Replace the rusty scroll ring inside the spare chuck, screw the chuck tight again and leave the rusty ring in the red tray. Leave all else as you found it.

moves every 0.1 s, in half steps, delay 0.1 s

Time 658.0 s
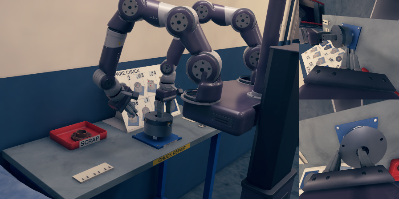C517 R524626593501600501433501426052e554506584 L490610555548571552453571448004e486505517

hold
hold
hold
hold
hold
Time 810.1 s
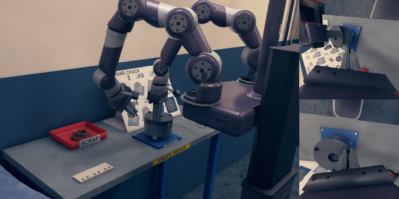C517 R514623572500600500448500415009e550506570 L490610555548571552453571448004e486505517

R503496500500614500500
R503498500500614500500
R503498500500616500500
R503496500500616500500
R503496500500616500500
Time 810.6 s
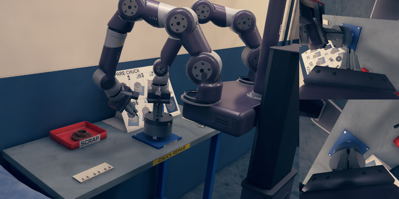C517 R514623572500600500400500502009e550506571 L490610555548571552453571448004e486505517

R503496500500616500500
R503496500500616500500
R503496500500610500500
R503496500500584500500
R503496500500554500500
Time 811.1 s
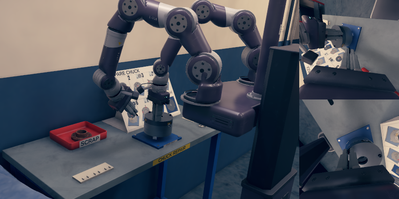C517 R514623572500600499451501587009e550506571 L490610555548571552453571448004e486505517

R503496500500526500500
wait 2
R503496500500500500500
hold
R503496500500500500514
R503496500500500500508
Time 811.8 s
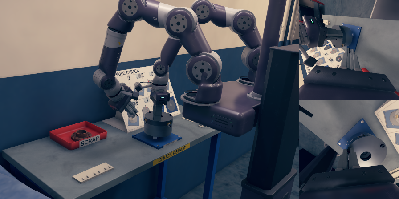C517 R514623572500600499474501597009e550506571 L490610555548571552453571448004e486505517

hold
hold
R503500500
hold
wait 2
R504498499501484501500
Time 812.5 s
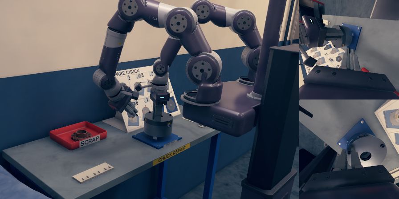C517 R514623572500600499474501597017e550506571 L490610555548571552453571448004e486505517

R504498499501464501500
R503500500500432500500
R504500502500406500500
R504498502500410500500
R503498500500432500500
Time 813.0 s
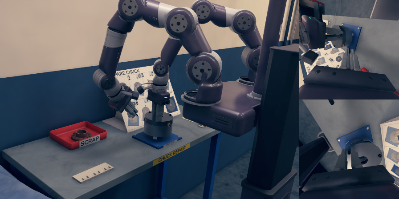C517 R514623572500600500435500576017e550506570 L490610555548571552453571448004e486505517

R501498499500464500500
R503498500500488500500
hold
hold
hold
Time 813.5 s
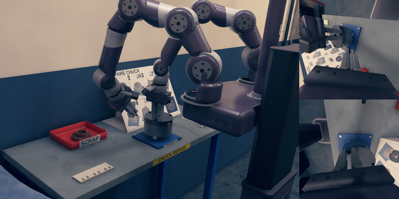C517 R515623572500600500414500551017e550506570 L490610555548571552453571448004e486505517

R503500500500484500500
R503500500500464500500
R501498499500434500500
R501498499500410500500
R503498500499396501500
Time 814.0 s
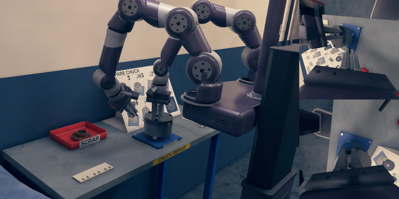C517 R514623572500600500402500519017e550506570 L490610555548571552453571448004e486505517

R503498500499392501500
R503498500500392500500
R503498500500392500500
R503498500500392500500
R503498500500392500500
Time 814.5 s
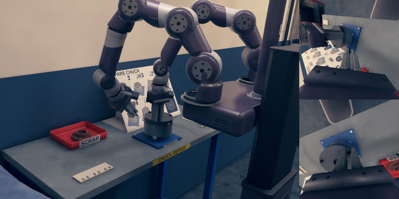C517 R514623572500600500428500430017e550506570 L490610555548571552453571448004e486505517

R503498500500392500500
R503498500500392500500
R503498500500392500500
R503498500501392501500
R503498500501392501500
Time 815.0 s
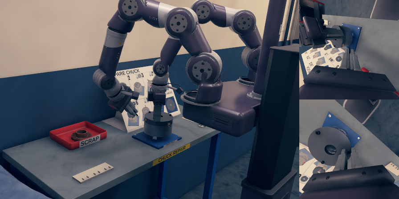C517 R514623572500600500518500402017e550506570 L490610555548571552453571448004e486505517

R503498500500394500500
R503498500500394500500
R501500501500392500500
R503500500500392500500
R503498500500392500500
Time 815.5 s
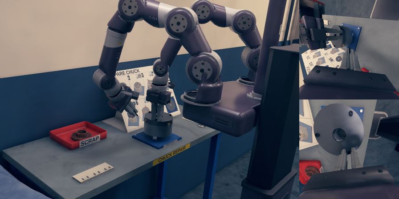C517 R514623572500600500591500459017e550506570 L490610555548571552453571448004e486505517

R503498500500392500500
R503498500499392501500
R503498500499392501500
R503498500501392501500
R503498500501392501500
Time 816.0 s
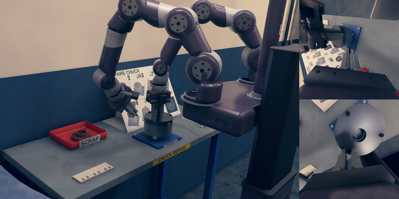C517 R514623572500600500585500553017e550506571 L490610555548571552453571448004e486505517

R504498499500398500500
R503498500500422500500
R503498500500448500500
R503498500499474501500
hold
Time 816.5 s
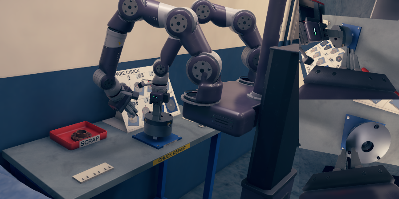C517 R514623572500600500530500595017e550506570 L490610555548571552453571448004e486505517

R503498500500500500500
R503498500500500500483
R503498500
hold
hold
R503498500500504500500
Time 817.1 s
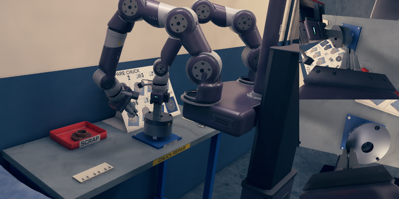C517 R514623572500600500529500596009e550505570 L490610555548571552453571448004e486505517

R503498500500516500500
R503498500500534500500
R504498499500568500500
R504498499500598500500
R504498499500612500500
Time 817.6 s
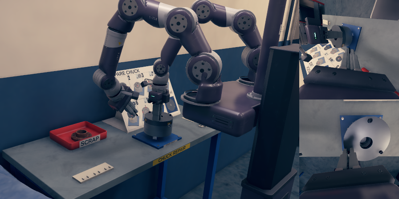C517 R514623572500600500561500579009e550505571 L490610555548571552453571448004e486505517

R503498497500616500500
R503498497500616500500
R503498497500616500500
R503498497500616500500
R504498499499616499500
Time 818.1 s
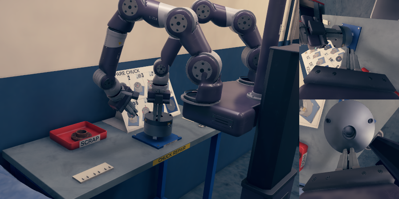C517 R514623572500600500599500487009e550505570 L490610555548571552453571448004e486505517

R504498499499616499500
R504498499500616500500
R504498499500616500500
R504498499499614501500
R504498499499614501500
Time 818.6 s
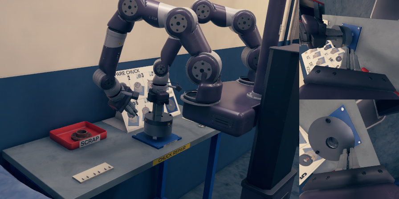C517 R514623572500600500538500408009e550505570 L490610555548571552453571448004e486505517

R504498499500616500500
R503498497499616499500
R503498497499616499500
R503498497499616501500
R501498499499616501500
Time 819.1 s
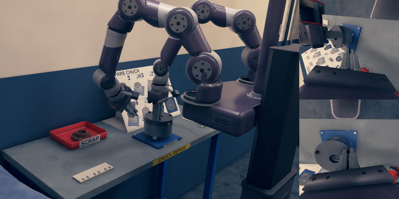C517 R514623572500600500439500421008e550506570 L490610555548571552453571447004e486505517

R501498499500616500500
R503498500500616500500
R503498500500614500500
R503498500499614501500
R503496500499616501500
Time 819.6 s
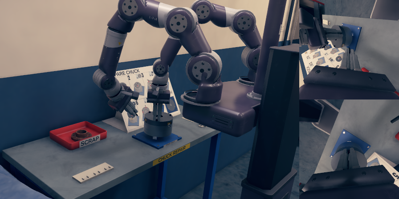C517 R514623572501600500401501512008e550506570 L490610555548571552453571448004e486505517

R503496500500616500500
R503496500500616500500
R503496500500610500500
R504498499500586500500
R504498499500554500500
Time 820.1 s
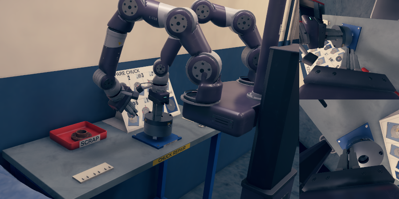C517 R514623572500600499458501591008e550506571 L490610555548571552453571448004e486505517

R504498499500526500500
hold
hold
R504498499500500500514
R504498499500500500509
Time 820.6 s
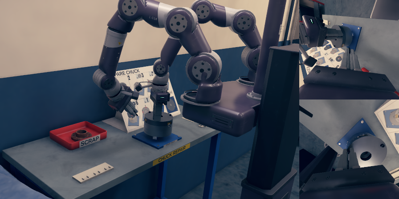C517 R514623572500600499474501597013e550505571 L490610555548571552453571448004e486505517

hold
hold
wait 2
R503498500500484500500
R503498500501462501500
R501498499501430501500
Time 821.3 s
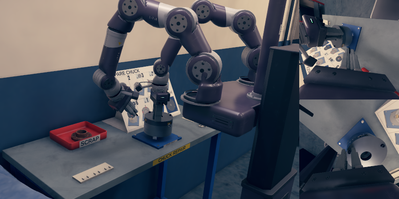C517 R515623572500600499471501596017e550506571 L490610555548571552453571448004e486505517

R503498500500406500500
R503498500500412500500
R503498500500434500500
R503498500500462500500
hold
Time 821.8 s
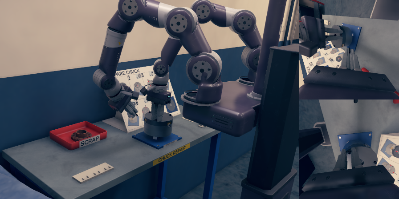C517 R515623572500600500418500557017e550505570 L490610555548571552453571448004e486505517

hold
hold
hold
R503496500500498500500
R503494500500496500504
R501488501500492500500
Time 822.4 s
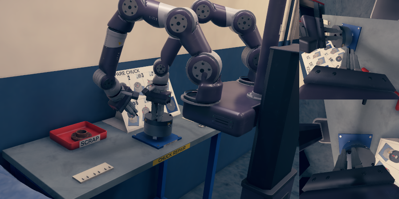C517 R514623572500600500414500550019e550505570 L490610555548571552453571448004e486505517

R503484503500488500500
R505480506500482500500
R511480509500476500500
R516482517500464500500
R522482526500454500500
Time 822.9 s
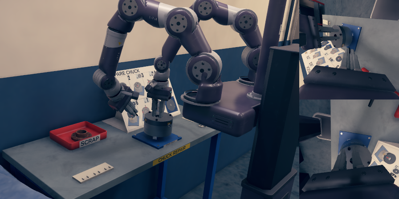C517 R516619574500600500407500536021e552502571 L490610555548571552453571448004e486505517

R523482530500448500500
R526484533500448500500 L503498500499500501500
R529486536499448501500 L504498502494498505500
R530486540498452504500 L506500503487494510500
R537488548498456507500 L511502506477490516500
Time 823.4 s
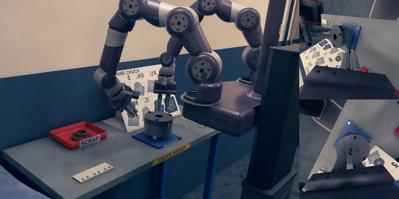C517 R521615582499600499400499490021e557498576 L490610555546573551452568445004e487504517

R542490556497462508500 L514502509465488525500
R544488561497466508500 L517502509458486529500
R544490561495466510500 L517502509455484528500
R542490556491468514500 L517500506457484530500
R538490552487470521500 L515498505458484529500
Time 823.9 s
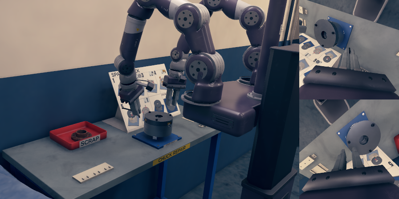C517 R532612597491599493410489459021e565494586 L493611557522594527449535421004e500494526

R533492546482474525500 L515498505463482524500
R527494540481478529500 L515500505470480520500
R524492540478480532500 L515500507478472515500
R527488540474478536500 L517500509487460510500
R527486540472478540500 L521500510493452504500
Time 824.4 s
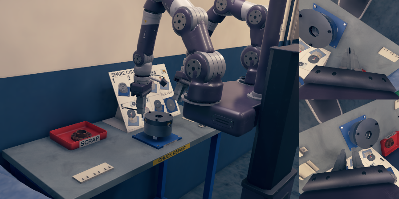C517 R539610609470591472426459446021e580498597 L497611559502600502463502407004e510488539

R527488540472478540500 L524502511496448501500
R523490536476482533500e518536580 L524500511499444499500e510502507
R518494525484486524500e499514583 L522500512500444500500e507500502
R510498510490492512500e491500563 L522500512500444500500e510502502
L522500512500444500500
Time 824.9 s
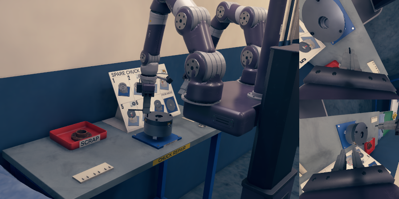C517 R545608618452571449451430448021e587506616 L503612562500600499510499400004e515489543

Re498502504 L524500511500444500500e512500516
L524500511500446500500
L524500511501446501500
R501500499 L524502513503446500500
L522504515501444499500
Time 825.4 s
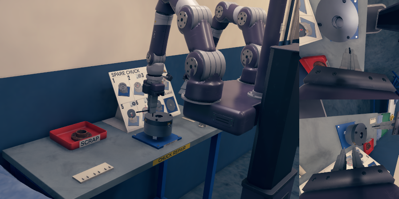C517 R545608618452571448452429449021e586506620 L509612566500600499556500417004e519489546

L521508516500444500500
L521510516500448500500
L518510513500454500500
L514510509501466499500
L508508503503480500500
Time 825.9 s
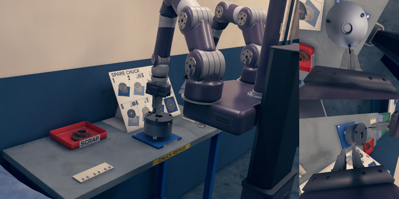C517 R545608618452571448452429449021e586506620 L514615570500600499587499451004e522491550

L503508500501490501500
L500506497
L500504497
L500502497
R500498497
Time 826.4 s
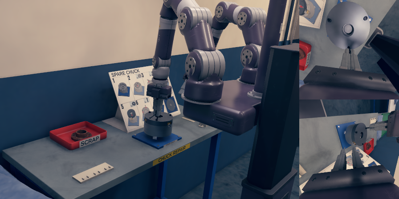C517 R545608618452571448452429449021e586506620 L514617571500600500590500457004e523493552

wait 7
R499498496 L499498496
hold
R499498496
hold
hold
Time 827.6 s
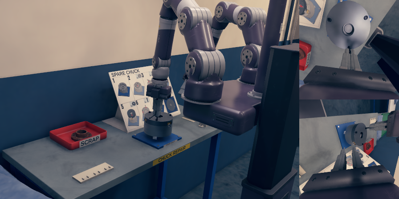C517 R545608618452571448452429449021e586506620 L514617571500600500590500457004e522493552

hold
hold
L500500497
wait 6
L499498499
L496498498
hold
hold
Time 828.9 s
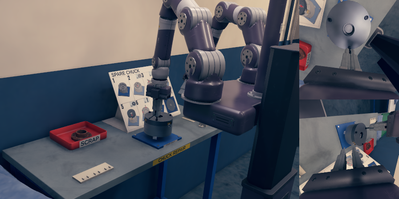C517 R545608618452571448452429449021e586506620 L514617571500600500590500457004e522493552

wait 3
L501498499
L501500499
hold
L501502499
L503502497
hold
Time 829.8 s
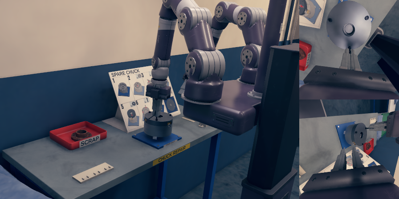C517 R545608618452571448452429449021e586506620 L514617571500600500590500457004e522493552

hold
hold
hold
hold
hold
L500500497
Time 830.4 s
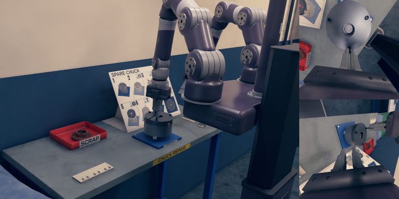C517 R545608618452571448452429449021e586506620 L514618571500600500590500457004e522494552

L500502497
hold
hold
L501498499500514500500
L500498497500526500500
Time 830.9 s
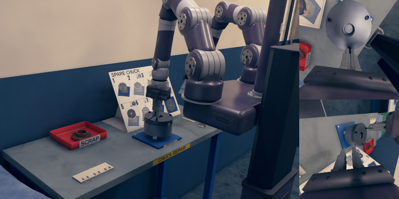C517 R545608618452571448452429449021e586506620 L514618571500600500590500456004e522494553

L499498499500532500500
L499498499500534500500
L499498499500534500500
L500498500501532499500
L500498500500520500500
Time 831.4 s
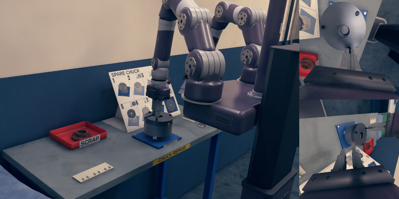C517 R545608618452571448452429449021e586506620 L513618571500600500573500432004e522494553

L501498499500508500500
hold
hold
L500498497500512500500
L499498499500526500500
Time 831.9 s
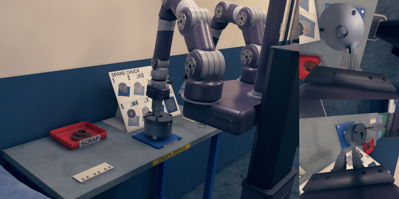C517 R545608618452571448452429448021e586506620 L513618571500600500568500427004e522494553

L499498499500534500500
L499498499500534500500
L499498499500534500500
L499498499500530500500
L499498499500520500500
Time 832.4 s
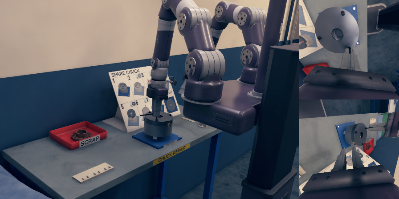C517 R545608618452571448452429449021e586506620 L513618572500600499543499410004e521494553

hold
hold
hold
L499498499500512500500
L499498499500526500500
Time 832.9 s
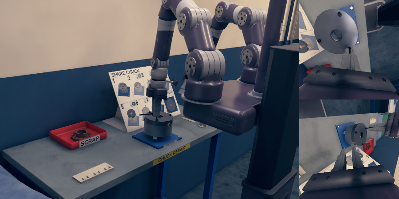C517 R545608618452571448452429449021e586506620 L513618572500600499537499407004e521494553

L500498500501534501500
L500498500501534501500
L497498500501534499500
L497498500501530499500
L497498500500520500500
